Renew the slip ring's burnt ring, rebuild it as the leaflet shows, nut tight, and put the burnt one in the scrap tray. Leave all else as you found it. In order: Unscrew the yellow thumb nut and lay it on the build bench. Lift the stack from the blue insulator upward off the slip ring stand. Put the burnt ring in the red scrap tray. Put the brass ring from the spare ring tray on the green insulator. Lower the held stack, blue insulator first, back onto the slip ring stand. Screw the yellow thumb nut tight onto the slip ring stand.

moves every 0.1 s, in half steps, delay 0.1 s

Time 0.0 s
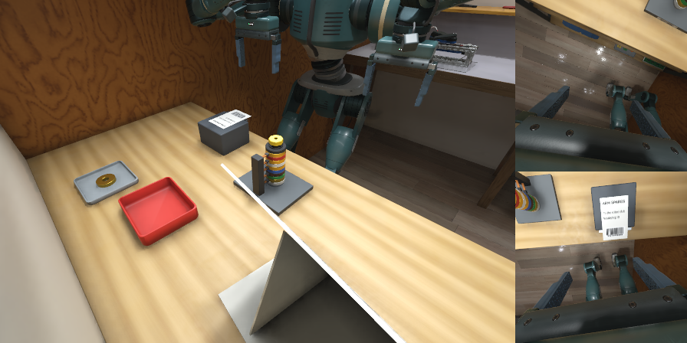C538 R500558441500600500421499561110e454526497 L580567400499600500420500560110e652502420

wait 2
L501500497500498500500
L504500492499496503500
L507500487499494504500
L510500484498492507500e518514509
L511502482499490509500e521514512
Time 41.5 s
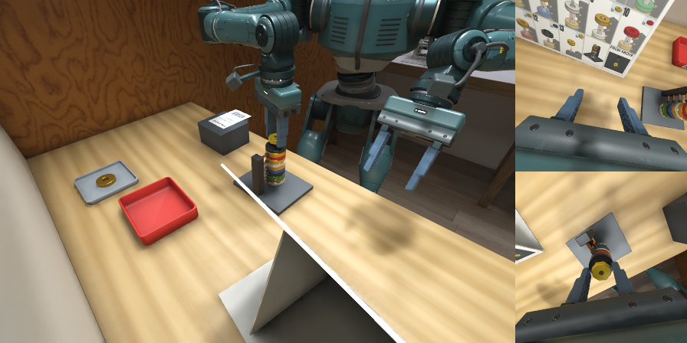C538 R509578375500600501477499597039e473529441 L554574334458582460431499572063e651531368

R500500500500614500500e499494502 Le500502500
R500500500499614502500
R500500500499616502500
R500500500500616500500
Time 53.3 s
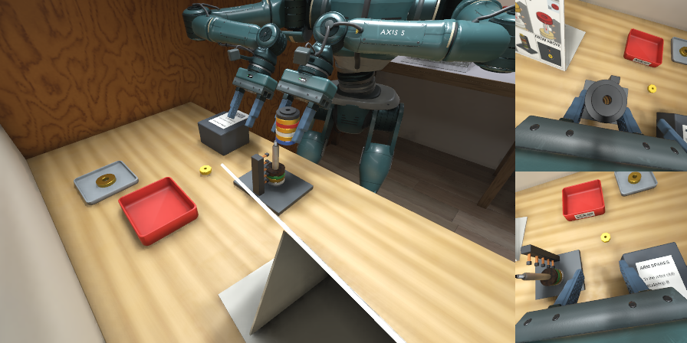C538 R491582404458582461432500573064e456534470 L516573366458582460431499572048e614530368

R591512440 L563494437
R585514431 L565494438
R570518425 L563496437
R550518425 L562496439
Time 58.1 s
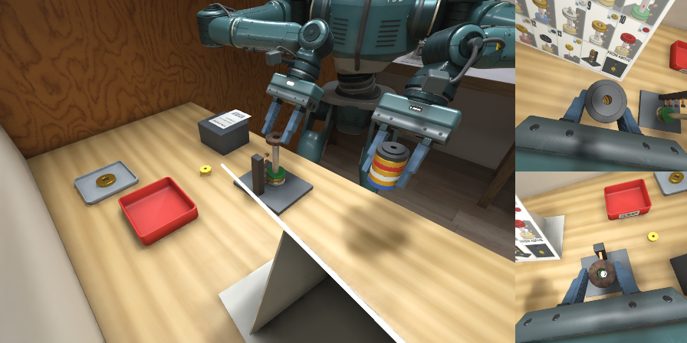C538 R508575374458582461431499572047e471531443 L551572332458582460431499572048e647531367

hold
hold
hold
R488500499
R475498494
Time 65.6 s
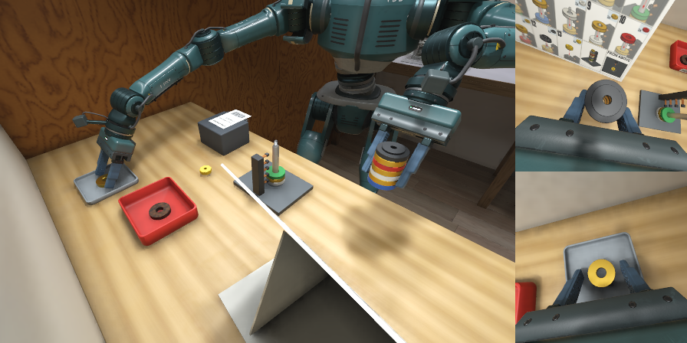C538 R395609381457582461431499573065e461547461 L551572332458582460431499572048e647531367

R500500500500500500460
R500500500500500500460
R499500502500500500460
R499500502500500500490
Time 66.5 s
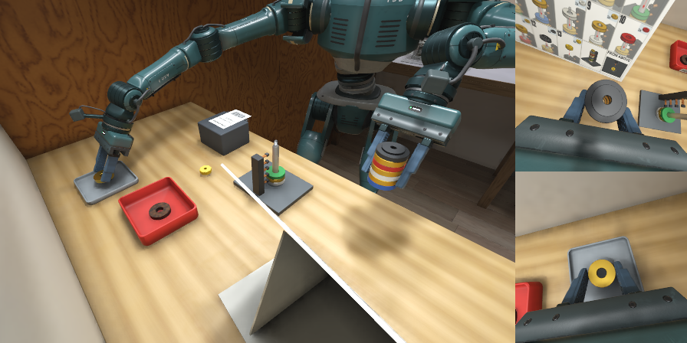C538 R395603381457582461431499573047e460545463 L551572332458582460431499572048e647531367

R501448498
R502468501
hold
hold
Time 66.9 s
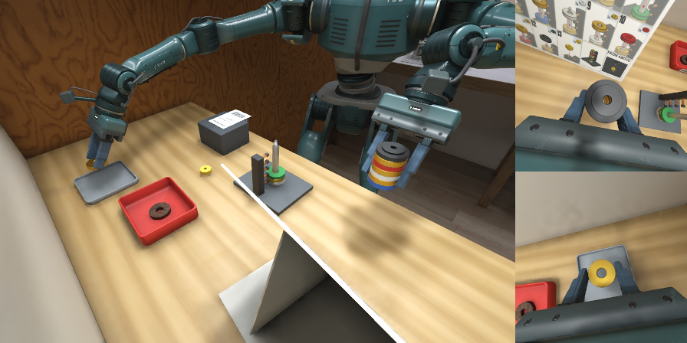C538 R395594381458582461431499573047e459540465 L551572332458582460431499572048e647531367

hold
R508492499
R521482498
R538464498
R556448498
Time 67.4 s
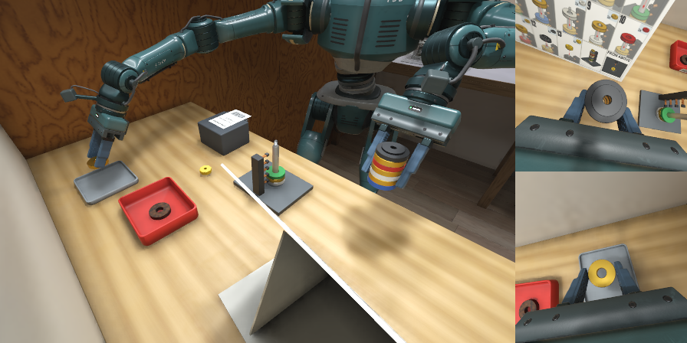C538 R398592381457582462432499573047e457538468 L551572332458582460431499572048e647531367

R576442498
R587444496
R595454495
R600464496
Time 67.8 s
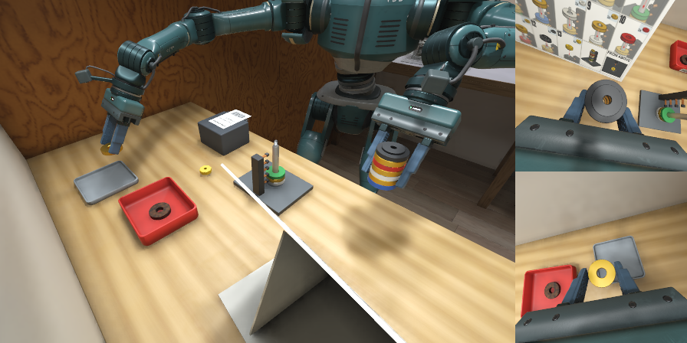C538 R414580380457582461431499573047e455533475 L551572332458582460431499572048e647531367

R601474494
R602480492
R605482492
R605482492
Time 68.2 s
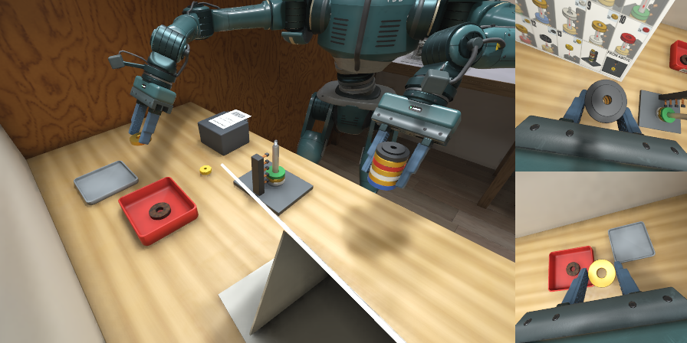C538 R432576379457582461432499573047e455532476 L551572332458582460431499572048e647531367

R605486495
R605488495
R607490496
R608488494e513490458
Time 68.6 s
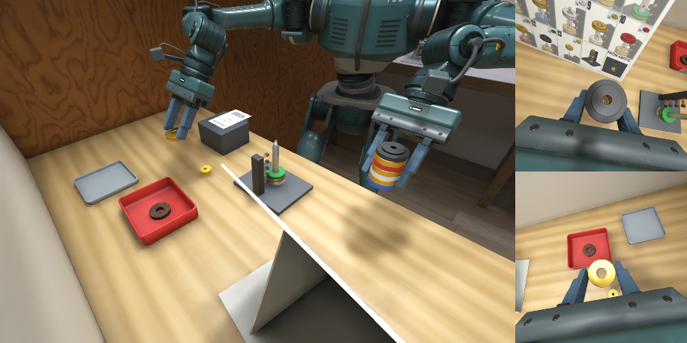C538 R457573377457582461432499573047e456530469 L551572332458582460431499572048e647531367

R605488495e516490455
R605488495e520488453
R604490496
R602490495501498498500
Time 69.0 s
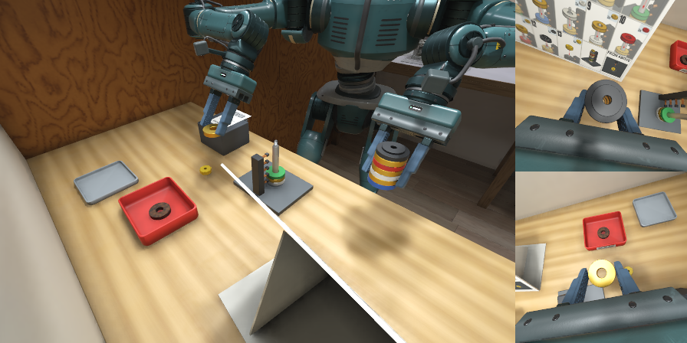C538 R479570376457582461431499573047e461528459 L551573332458582460431500572048e647531367

R602494495
R602498492
R589506493
R571514495
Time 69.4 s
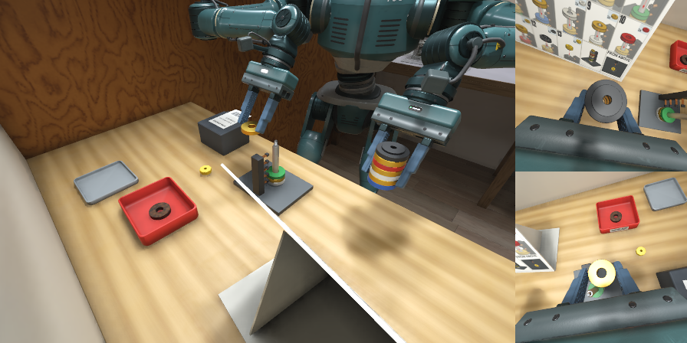C538 R497569375458582461431499572047e466528450 L551572332458582460431500572048e647530367

R543522499
R520524500
R504516501
hold
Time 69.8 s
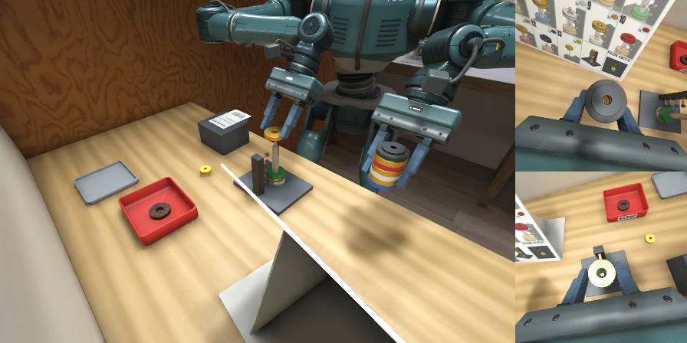C538 R508574374458582461431499572047e471530443 L551572332458582460431499572048e647530367

hold
hold
R503516500
R504530501
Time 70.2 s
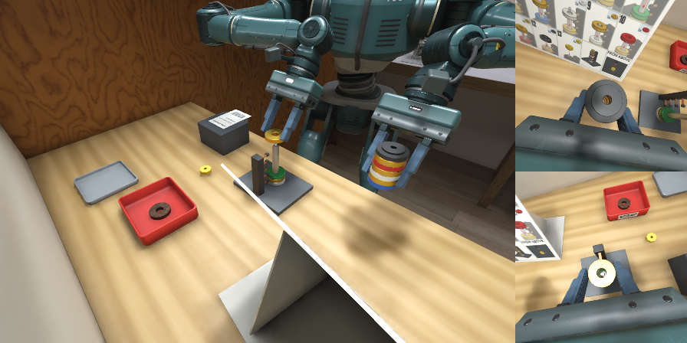C538 R508575374458582461431499572047e471530443 L551572332458582460431499572048e647530367

R504530501
R502518501
R502514501
R500510500
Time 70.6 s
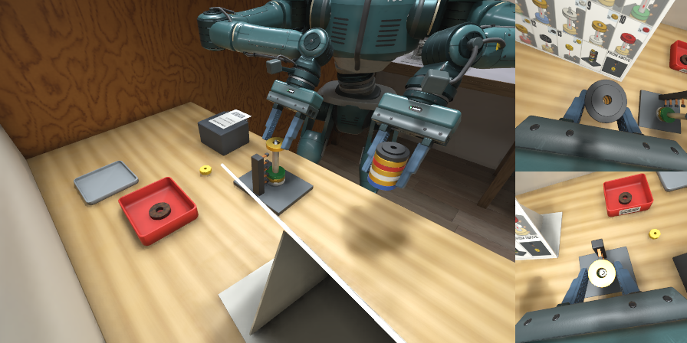C538 R508580375458582461431499572047e472533443 L551572332458582460431499572048e647530367

R503508500
hold
hold
hold
R503512500
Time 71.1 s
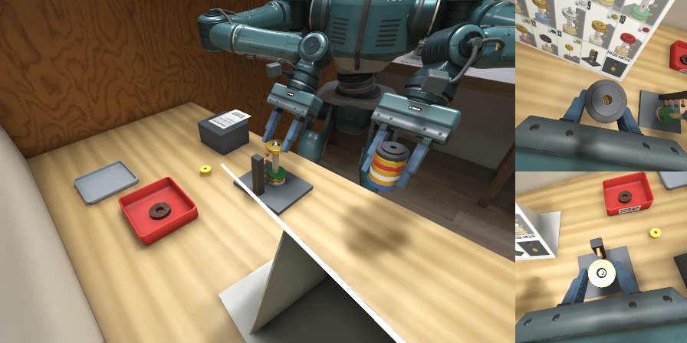C538 R508581375458582461431499572047e472533443 L551572332458582460431499572048e647530367

R503526500
R503544500
R503556500
R503558500
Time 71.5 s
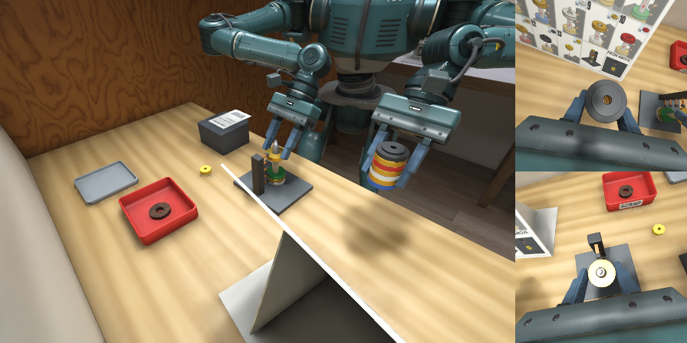C538 R508590375458582461431499572047e472537442 L551572332458582460431499572048e647530367

R504550498
R504536498
R504522498
R504510498
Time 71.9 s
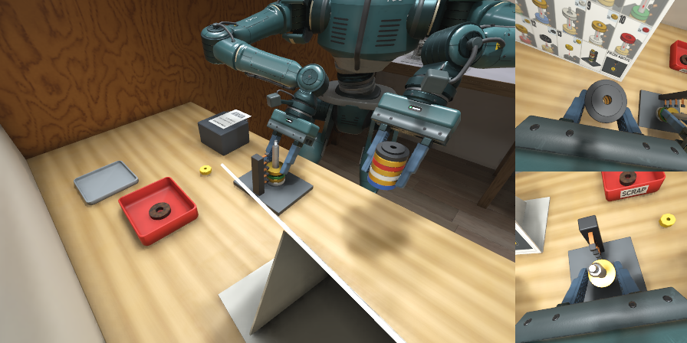C538 R508597375458582462431498572047e473541442 L551572332458582460431500572048e647530367

hold
hold
R504504498498500499515
hold
hold
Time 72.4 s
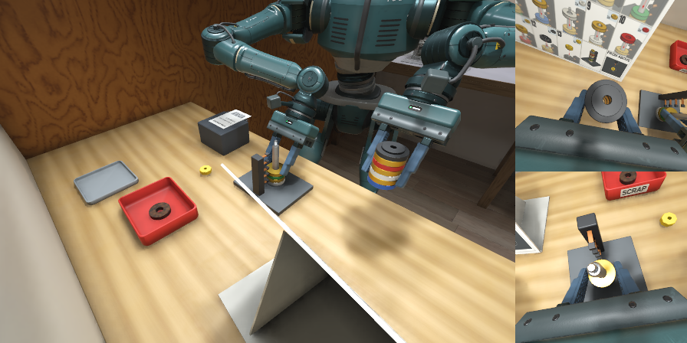C538 R508598374458582461431499573048e473541442 L551572332458582460431500572048e647530367

hold
R499496502 L500496503
R500486503 L493496510
R505472506 L483496520
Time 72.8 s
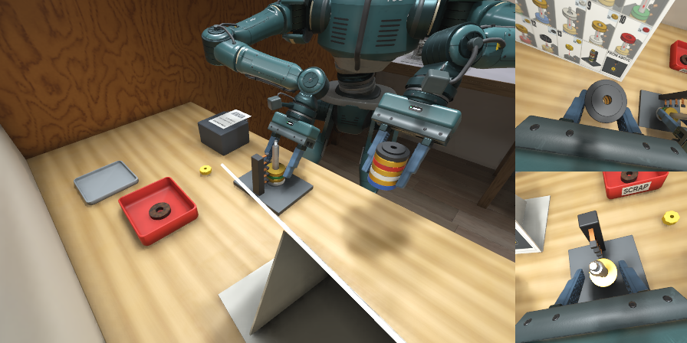C538 R509598374458582461431499572062e473542442 L551572332458582460431499572048e647530367

R516458519 L463492537
R526452536500500500484 L445488552
R515462561 L435486562
R490478579 L430488565e432492495
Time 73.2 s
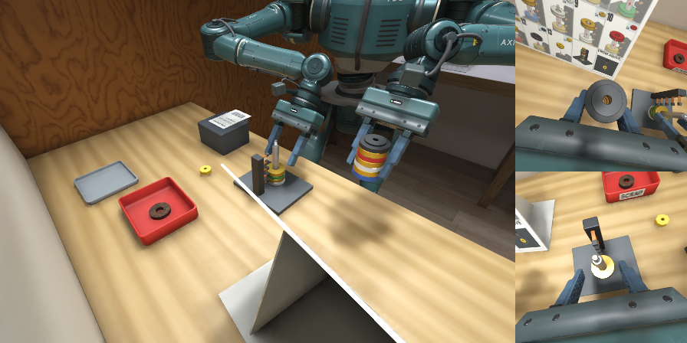C538 R512590380458582461431500572058e471537443 L542571340458582460431499572048e638530366

R455488579505502496500 L429488567
R427492566510502490500 L429490570
R408496545519500481500 L432492569
R398500528525500476500 L432494569
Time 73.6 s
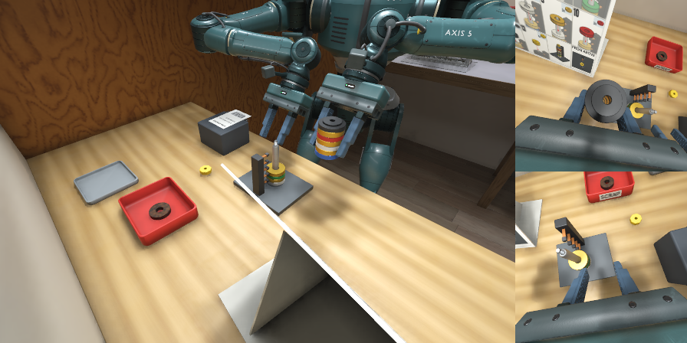C538 R502587394462585465431500573046e460535461 L527570354458582460431500572048e622529366

R397510509526500474500 L432496567e423488518
R402520498524498473500 L433500565e420488521
R409532486524496473500 L440506558e429496523
R415542478526494474500 L449512550e443506520
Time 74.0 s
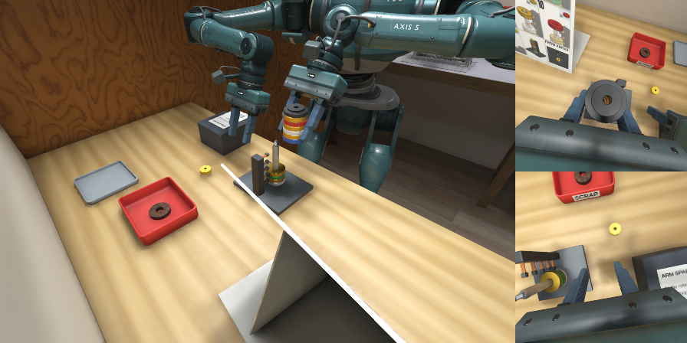C538 R483589396477595479431499572046e456534472 L515570367458582460431500572048e610528369

R423546474525494476500 L469518529e465510514
R432538475522496479500 L489520512500500503500e486510505
R450528484516496485500 L500514503
R467518488509496491500
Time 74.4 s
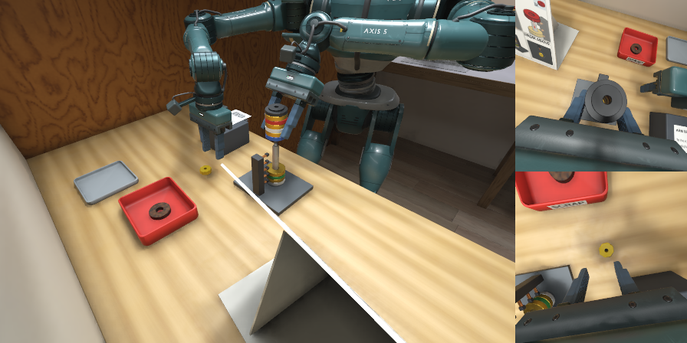C538 R465598391497600498428499569046e458537466 L508574374458582460431499572048e602530372

R484510495
hold
L502498501
hold
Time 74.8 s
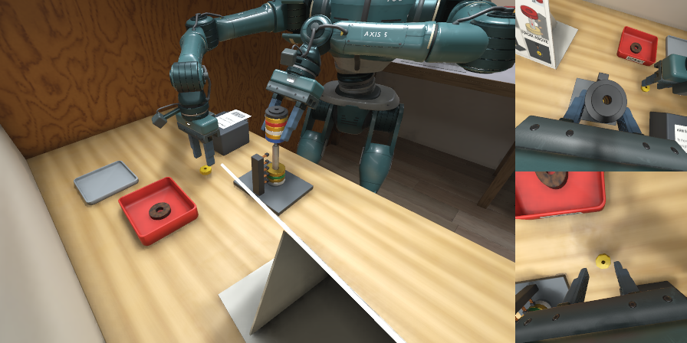C538 R462600390500600500427500568046e459538465 L508574374458581461431499572048e602530372

R499500502500502500505 L500500500
R496510502500504500500 L500512500
R495524504500506500497 L499526502
R495538506500508500500 L499528502
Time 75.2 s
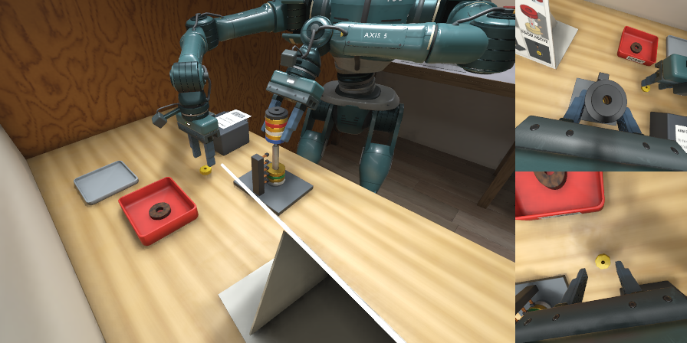C538 R462602390499600500428499570050e459538465 L508576374458582461431499572048e602531372

R498544506500506500500 L500520503
R499538504 L500512503
R502526501 L500508503
R500512500
